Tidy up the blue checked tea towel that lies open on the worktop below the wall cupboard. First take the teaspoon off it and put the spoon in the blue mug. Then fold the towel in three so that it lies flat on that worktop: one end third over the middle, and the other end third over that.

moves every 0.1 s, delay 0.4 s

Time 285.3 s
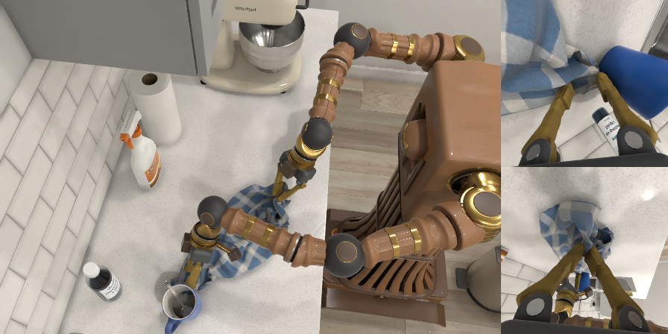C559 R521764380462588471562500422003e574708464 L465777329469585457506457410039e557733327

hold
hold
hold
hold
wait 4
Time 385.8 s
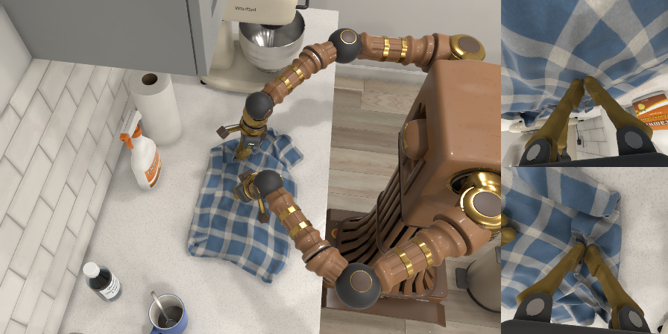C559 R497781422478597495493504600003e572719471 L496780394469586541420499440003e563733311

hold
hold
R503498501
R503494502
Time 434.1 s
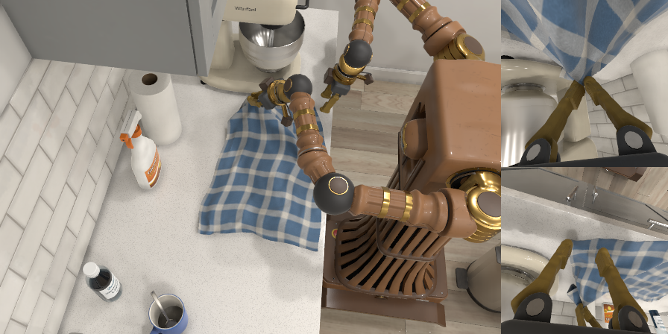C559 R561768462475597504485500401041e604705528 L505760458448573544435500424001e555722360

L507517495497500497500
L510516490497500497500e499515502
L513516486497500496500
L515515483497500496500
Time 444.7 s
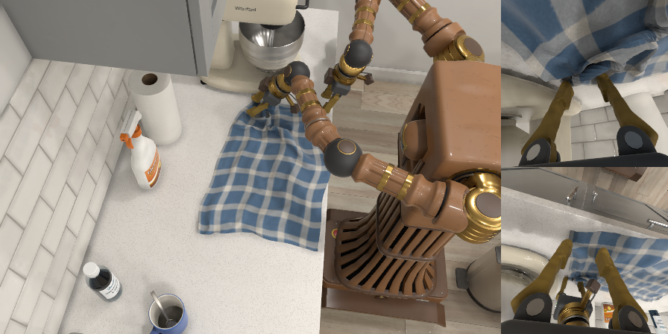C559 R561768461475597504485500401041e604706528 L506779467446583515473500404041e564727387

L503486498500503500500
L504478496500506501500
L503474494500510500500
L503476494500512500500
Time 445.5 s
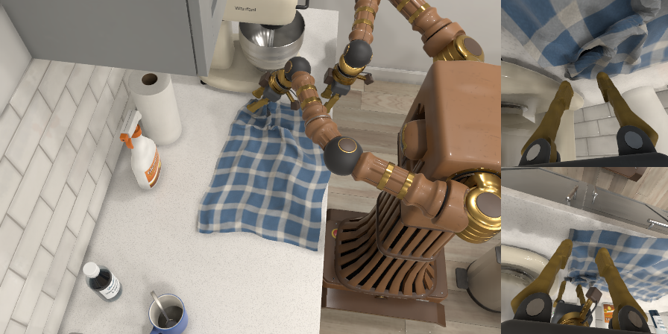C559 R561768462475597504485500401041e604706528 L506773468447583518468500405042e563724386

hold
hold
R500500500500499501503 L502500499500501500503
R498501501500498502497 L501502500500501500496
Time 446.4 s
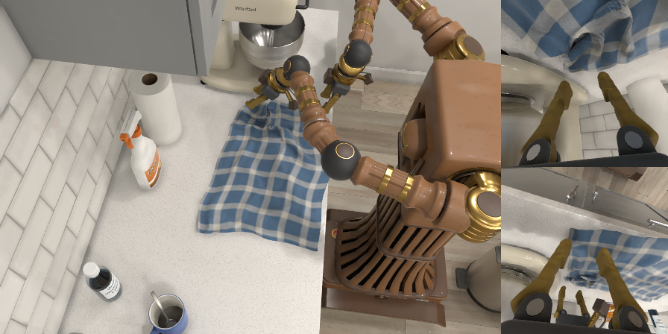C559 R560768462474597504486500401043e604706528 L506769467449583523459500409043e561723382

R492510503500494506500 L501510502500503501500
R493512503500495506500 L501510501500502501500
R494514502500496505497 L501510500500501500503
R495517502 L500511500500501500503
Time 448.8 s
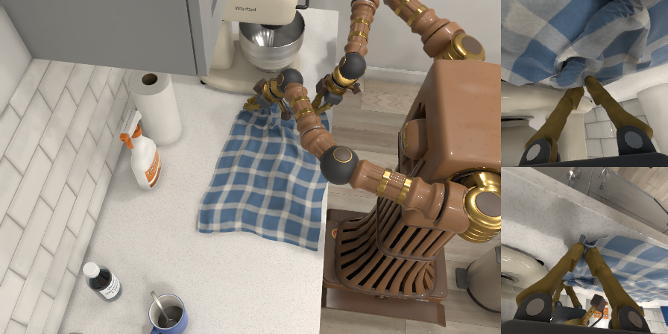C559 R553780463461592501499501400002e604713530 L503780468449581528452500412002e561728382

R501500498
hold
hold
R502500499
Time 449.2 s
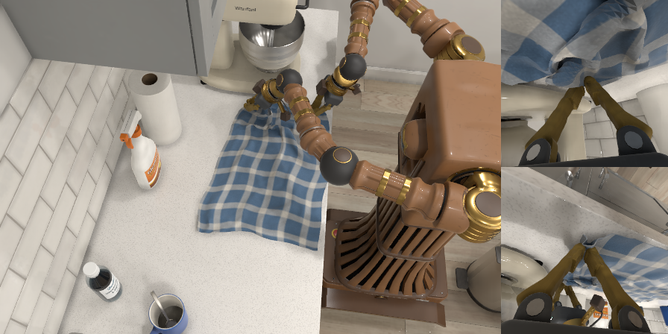C559 R553780462461592501499500400002e604714530 L502780468449581528452500412002e561728382

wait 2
R503498498 L502497497
R503495497 L500494497
R504491495 L498488496
R504486492 L495482495
R506481488501501499500 L492478491500499500500e504500509
R506478484501502499500 L487475487
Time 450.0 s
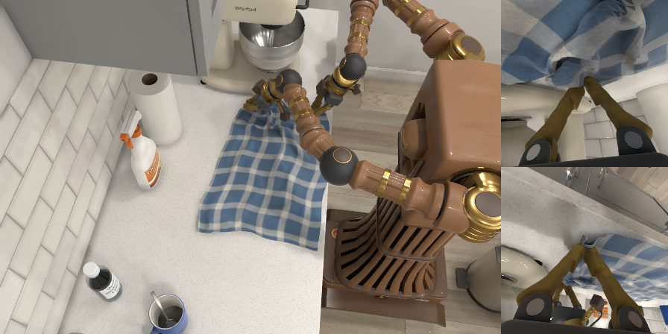C559 R553780462461592500499500400002e603714530 L502779468449581528452500412002e561728382

R506475480500503498500 L484474484500498501500
R506474478500504498500 L482473483501497502500
R506474477500504498500 L483474482501496501500
R505474476501504499500 L485476481501496501500
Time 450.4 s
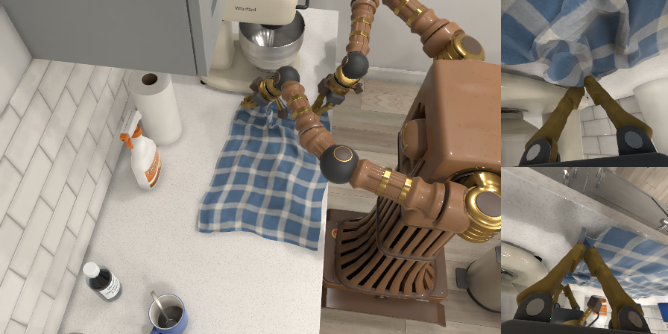C559 R554777460462592501499500400002e603711528 L500775467449582528452500412002e561726382

R504474476502504499500 L487475479502495500500
R503474476503504499500 L490474477503495500500
R502475475503504498500e481488470 L491473475504494500500
R501476474504503498500e480489468 L492475475505493499500e498499494
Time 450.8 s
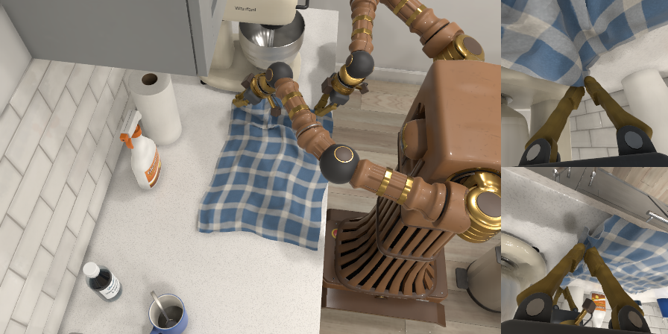C559 R555769454463593503495501400002e598705523 L493767462448581527455500411002e560723380

R500478472505503498500e480490465 L492478473505493499500
R499480472505503498500 L493480472505493498500
R499483473505503498500 L494483472505494498500
R499486474505502498500 L495484475505495498500
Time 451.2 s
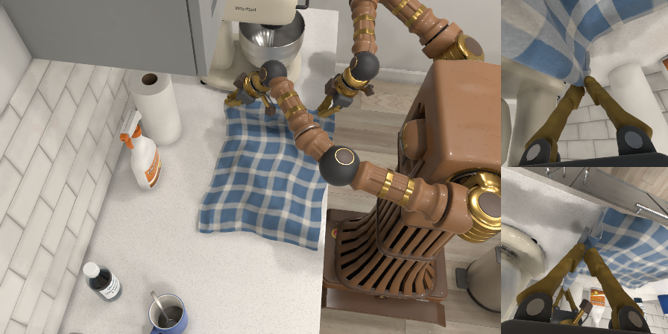C559 R556760446465593507490504401002e594698514 L488759455446580526460503409002e559718375

R500490479505502498500 L497488480504496498500
R501493483 L498492485503497498500
L499496490502498499500
R503498495501500500500
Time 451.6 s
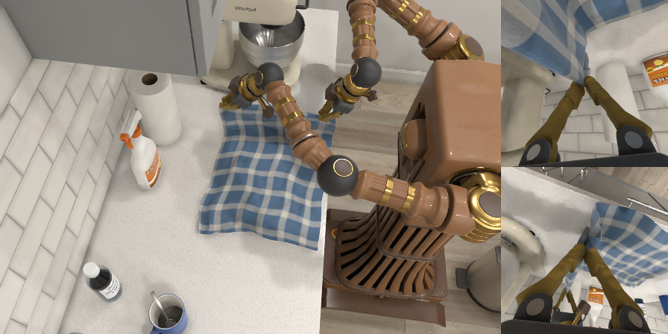C559 R555753437467594513487509401002e588692502 L485752447446580527467509406002e557716368

hold
L501499499
hold
hold
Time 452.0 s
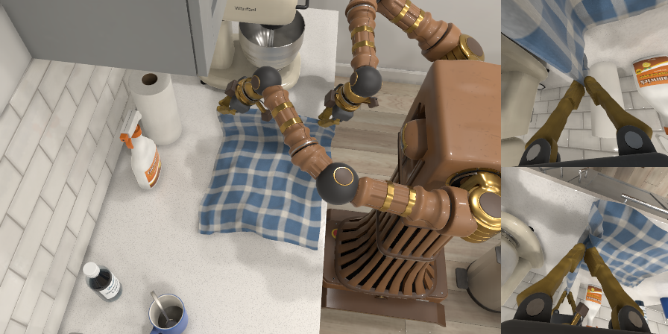C559 R554751431469593518485514402002e586690494 L484749441447580528471513405002e556715362

hold
hold
hold
hold
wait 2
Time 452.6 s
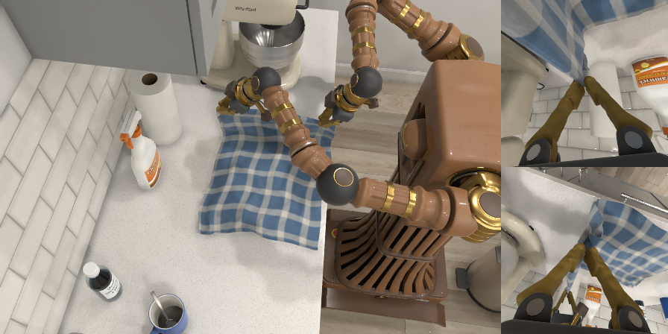C559 R554750431469593518485514402002e586689493 L483749441447580528471514405002e556715362

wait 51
R503501497501500499500 L500502496501499500500
R502502493502500499500 L499503492502498500500
R501506487504500498500 L498507486504498499500
R500509482505500498500 L497510481505497498500
R500512479506500497500 L496513478507497498500
R500514477507500497500 L495514477508496497500e497522488
R501518476508500497500 L495517477508496497500
R501521476508500497500 L496520476508496497500
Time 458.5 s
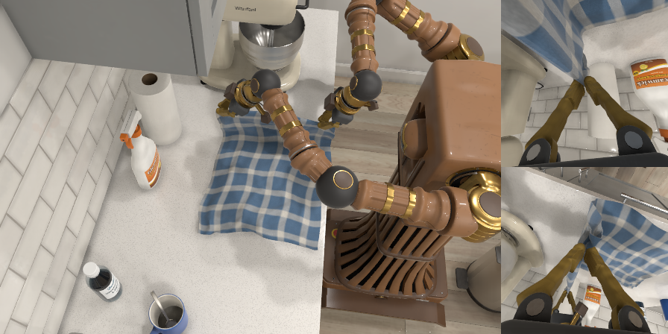C559 R553751429469593520485516402002e585689490 L483749439447580529473516405002e555716360

R500523477508500496500 L496523477509497497500
R500524478507501496500 L496525477509497497500
R500525479507501496500 L496524479509497497500
R500525479506500497500 L496524480508497497500
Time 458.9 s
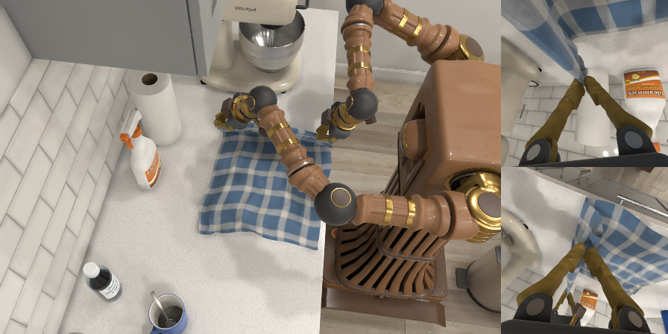C559 R552755422472592528485524404002e581691479 L482754432449579533477524406002e554720351

R500524481506500497500 L496522482508497497500e501526496
R500522482505500498500 L497521483507498497500
R501518486504500498500 L498517486506498497500
R502514490503500498500 L499514489
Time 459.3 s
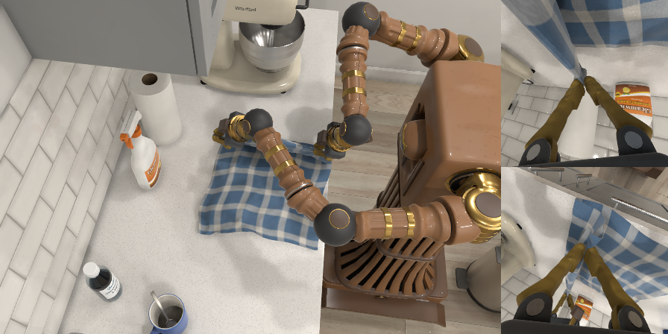C559 R551763415476590536485533407002e578695466 L480762425450578539481534408002e554726342

R503509495 L500508493
hold
hold
hold
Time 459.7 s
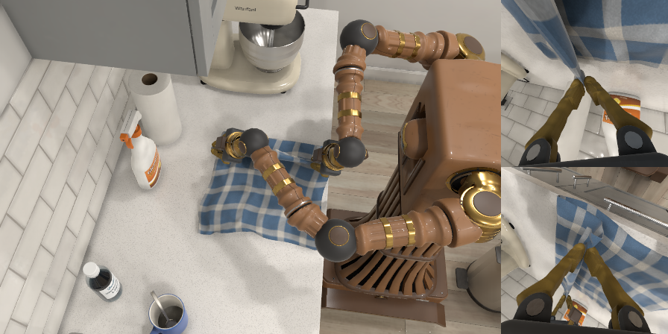C559 R549770409479588542486540409002e577700456 L479769420453576544485542411002e555732336

hold
hold
hold
hold
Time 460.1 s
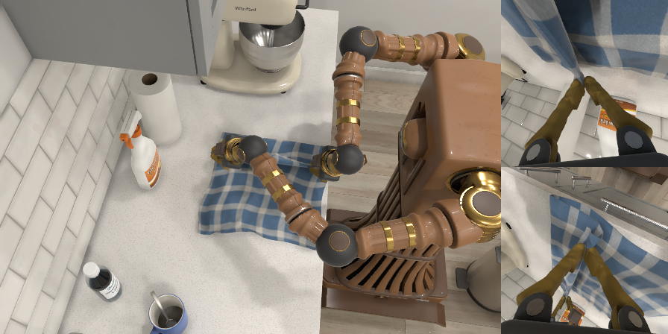C559 R549772408479588543486541410002e577701453 L479771418453576545486544411002e555733334

hold
hold
hold
hold
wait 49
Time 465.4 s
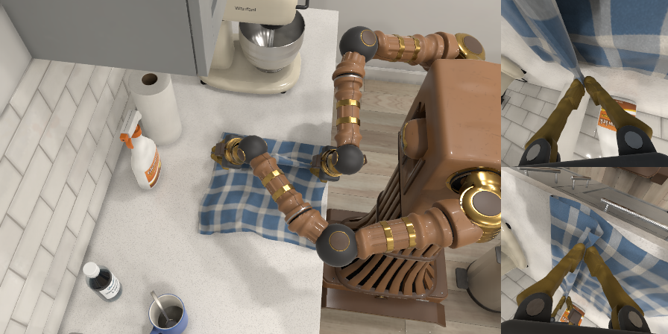C559 R549772408479588543486541410002e577701453 L479771418453576545486544411002e555733334

R503502498499500500500 L500502497
R503504495497500500500 L500505494
R503507492496500500500 L499508490
R503508490495500500500 L499509489
R503508490495499500500 L499508489
R504507491496499500500 L499507490
R504505492497499500500 L499505491
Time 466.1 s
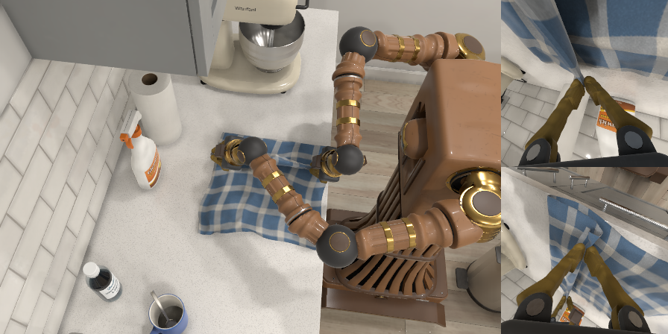C559 R549773407479588542486540409002e577702453 L479772417453576545486544411002e555734334

R504504494497500500514 L499504493501500500507
R503502495498500500507 L499501494
R501500496498500501512 L501500495500500500515
R500498495498500500500 L502498495
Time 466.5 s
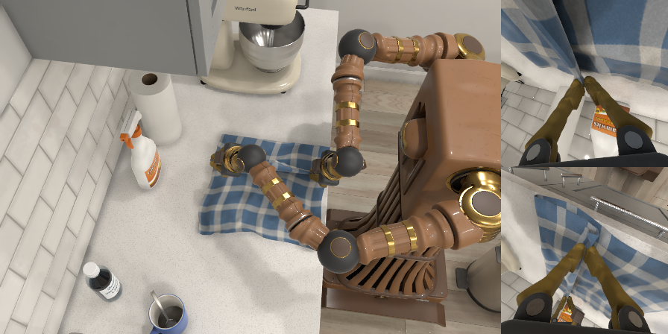C559 R549775404479590537486535407002e576703453 L478774413453576545486544411002e556735331

R501497494497500500517 L503496494500500501510
R501495493497500500500 L502495494
R501494494497500501507 L502493494500500500507
R501490494 L501490494
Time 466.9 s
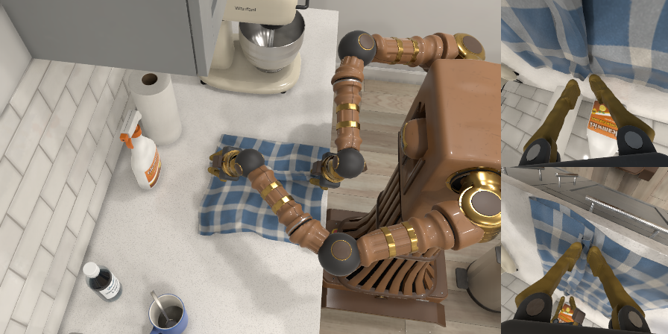C559 R549776402478591535486533407017e576704452 L477775411453576545486544411018e556735330

R501487494498500501500 L502486495
R501481495 L502481496e497498512
R500477496 L503476496e496497513
R500473498499500500500 L503472498
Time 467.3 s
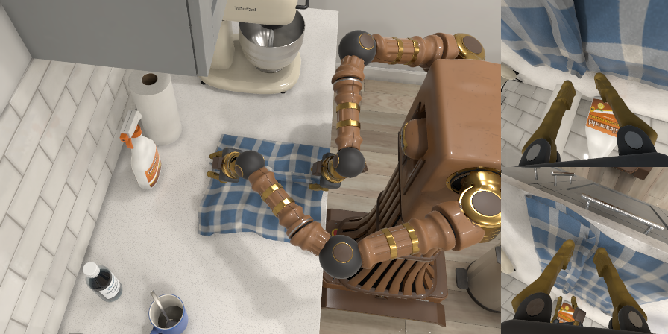C559 R549775400478592532486530406035e576703452 L477774409453576545486544411034e557735328

R500472500 L503471498
R501479501 L503479499
L503488500
hold
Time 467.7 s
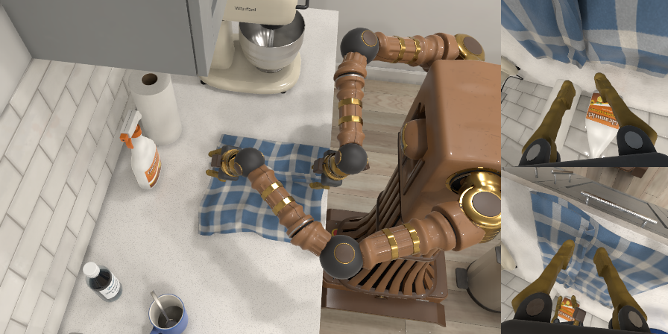C559 R549769398477592531486528405035e577701452 L477768408453576545486544411034e557733327

hold
hold
hold
hold
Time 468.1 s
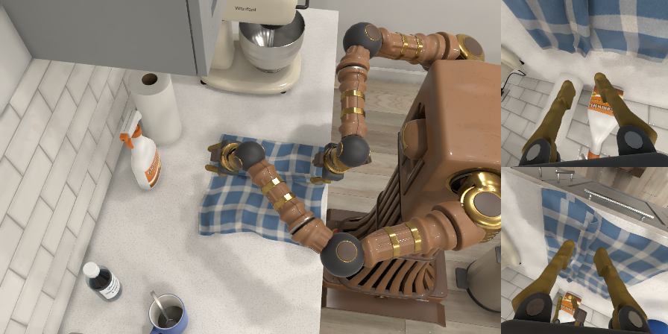C559 R548763399478593530486528405035e578698453 L477761408453576545486544411034e557729327

R501499500499500500504 L504499500499500500504
R500499500498500500500 L505499501498500500500
R498500501497500501500 L506498501496500499500
R497500503496500502504 L507498501494500498503
R495500503494500502500 L509497501492501498500
R493500504493500502504 L511497502490501497504
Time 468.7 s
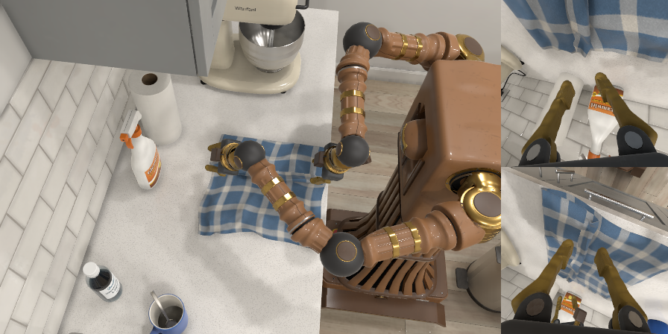C559 R548763399478593530486528405039e578698453 L477761408453576545486544411038e557729327

R492501503492500502500 L512498502489501497500
R491501503492500502505 L512498502489501497504
R492502504492500503500 L511500501489501497500
R492502504492500503504 L511500501489501497504
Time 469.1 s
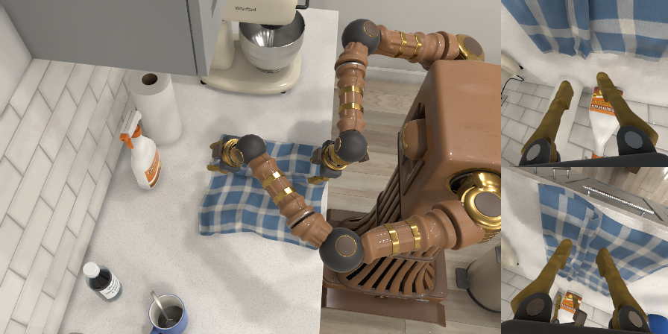C559 R546763399476594526485523404046e578698456 L479761408455580540486538408044e556727329

R493503504492500503500 L511502501488501496500
R493504504492499502505 L512504501488501496504e496499531
R493506504492499502500e494517519 L512506501489501497500e496502531
R494508503492500502504 L511508501489501497504e497504530
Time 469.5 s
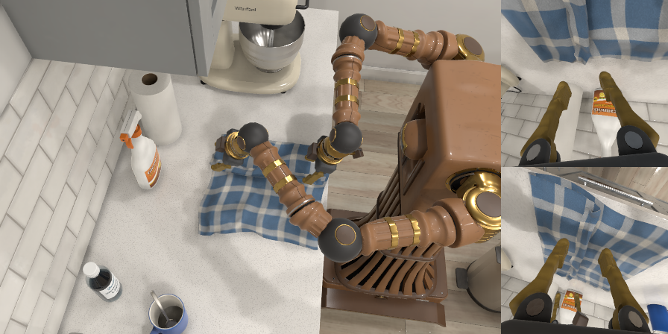C559 R543764401473595517485513402055e577699462 L482761409458586530486527405052e555723333

R495510503492500503500 L510511501489501497500
R495511503492500503500 L510512501489501497504
R496513503492500502500 L511515501489501497500
R497516503493500502504 L511517500489500497500
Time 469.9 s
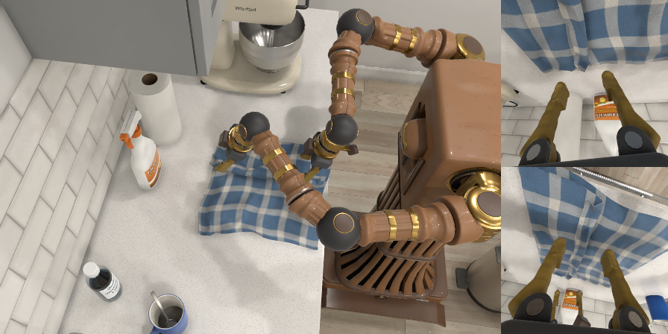C559 R540765402471595508485504401064e576700468 L485763410462591519486514402060e555721338

R498518502494500501500 L510520500489500496500
R500518502495500501500 L510523500489500496504
R501517501496500501500 L509523500490500497500
R501515501496500501500 L509520500492500498500
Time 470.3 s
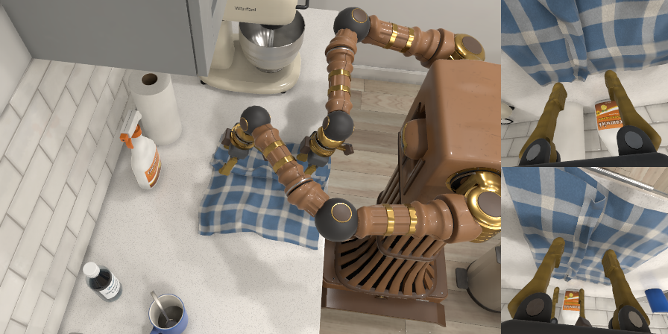C559 R538769403468595500485495401068e575703474 L487767410465593508485502401065e554721344

R501512501 L508515500494500498500
R501509500498500500505 L507511500496500499500
L505507500497500499500
hold
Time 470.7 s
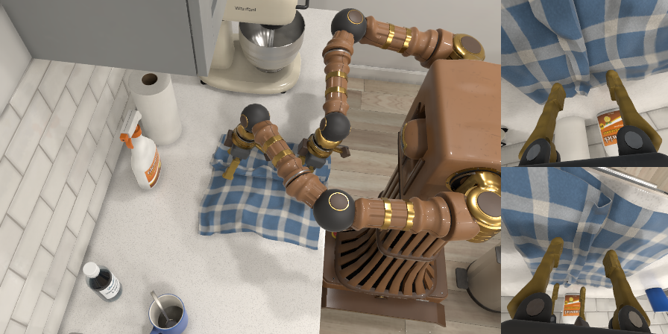C559 R537776404467594494485489402069e575707477 L489775410469595496485491402069e554722350

R502500500500500500496
L503501499
L503501499500500500500e501511514
hold
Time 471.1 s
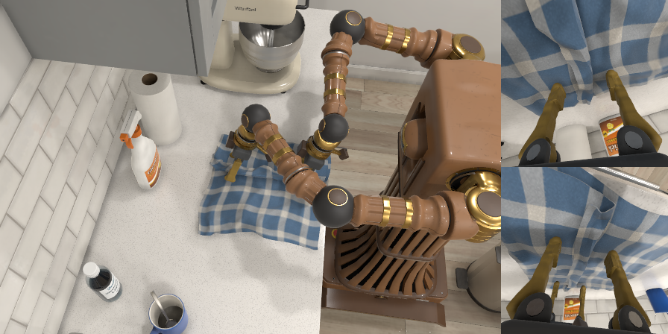C559 R537778404467594492485487402074e574710479 L491778410470595492485487402069e554723353

hold
hold
hold
R501501496 L502501496
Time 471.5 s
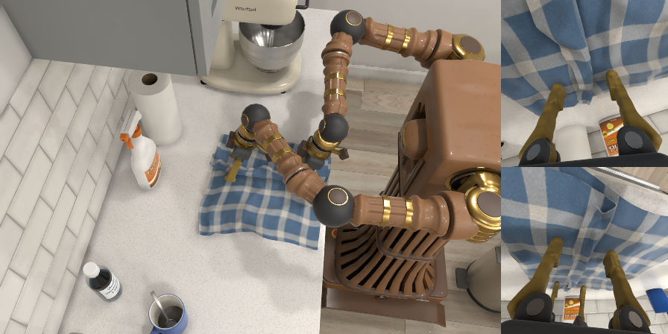C559 R537778404467594493485487402070e574710479 L491778410470595492485487402069e554723353

R501501493 L502501493
R500501489 L501501488
R500501486 L500501485
R499501484 L500501482
R499501482 L500501481
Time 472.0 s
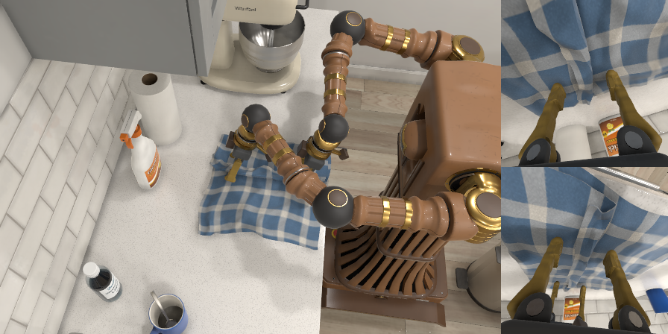C559 R537778404467594493485487402070e574710479 L491778410470595492485487402070e554724353

R499501482 L500501481
R499501481 L499500480
R499501481 L500500481
R499501480 L500500481e499509500
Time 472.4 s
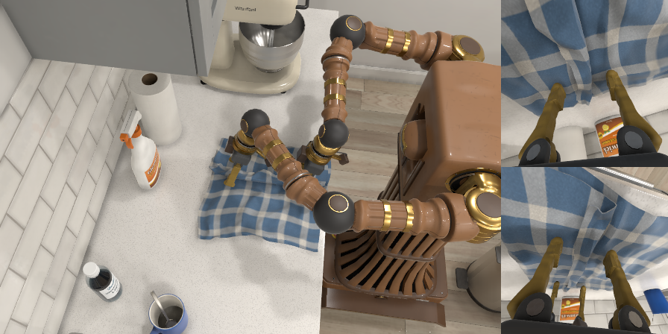C559 R536779399467594493485487402070e574710475 L490778406470595492485487402070e554724349

R499501480 L500500481
R499501480 L499501480
R499501481 L499501480
R499501482 L499501481
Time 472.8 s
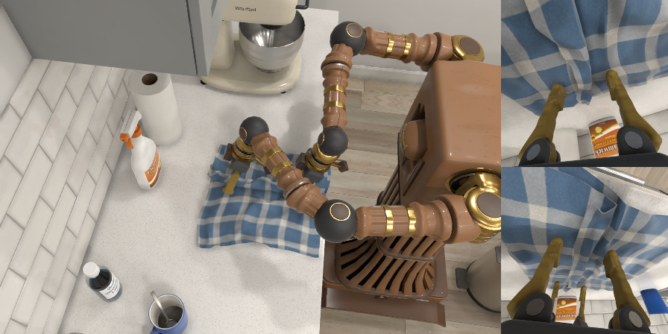C559 R535779394467594493485488402070e573711469 L489778400470595492485487402070e554723344

R499501483 L500500483
R499500484 L499499484
R500498485 L500497485
R500495486 L500494486
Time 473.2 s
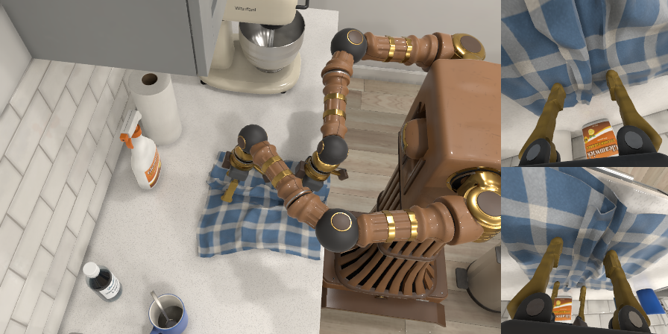C559 R535779387467594493485488402070e573711463 L488778394470595492485487402070e554724339

R500489487 L501489488
R500484489 L501484490
R501478491 L501479491e498499510
R501476493 L501477492
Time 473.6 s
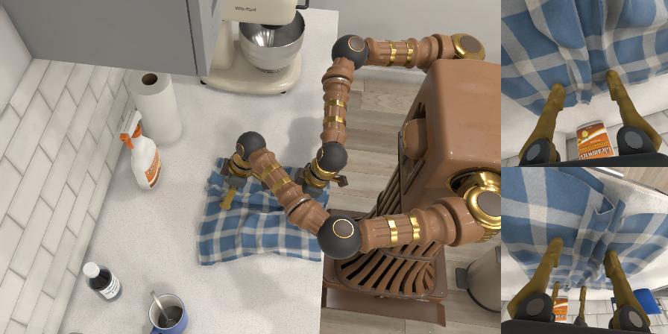C559 R534778382467594493485488402070e573712457 L487778389471595492485487402069e555723335

R501474495 L501475494
R502475496 L501475496
R503482497 L502481498
hold
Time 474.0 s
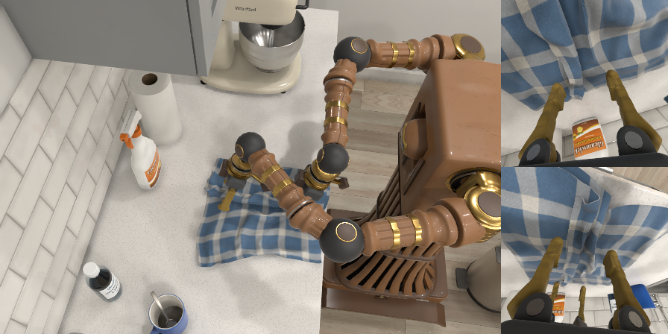C559 R533773379467594492485487402070e574710454 L487773385470595491485486402069e556721332

hold
hold
hold
hold
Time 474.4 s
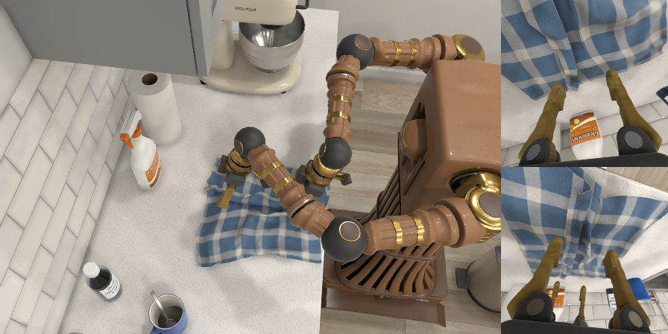C559 R533766378467594492485487402070e575707453 L487766384470595491485486402069e556718332

hold
R502500501
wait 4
R503500504500500500491 L502501504501500501491
R504502509501500499472 L502503508502500501472
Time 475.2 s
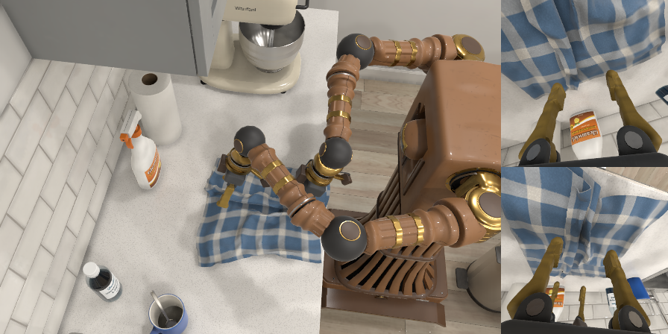C559 R533766378467594492485487402070e575706453 L486766384470595491485486402069e556718332

R506505515503500499500 L502506515504500502500
R507508520505500498463 L501508519505500502466
R508512522506500497500 L501511521506500503500
R508514522506500497483 L501513521507501503479e495518519
R508518519505500497500 L502516519506501503500
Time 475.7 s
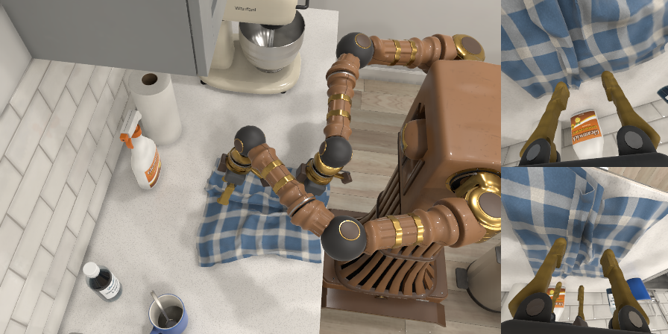C559 R534767379467594493485487402051e575706454 L486766386470595493485488402047e556718332

R507520516504500498496 L502518516505500502496
R505521513 L503520512503500502500
R504522511 L503522509
R503520508 L503520506
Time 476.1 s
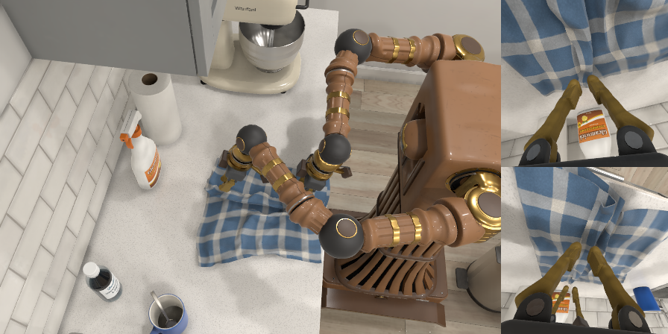C559 R536771386470595499485494401011e575707457 L486770393467594499485494401010e555720334

R502516505 L503515505
R502510505 L503509505
R502505506500500500503 L503504506
R501503509500500500497 L502502508500500500497
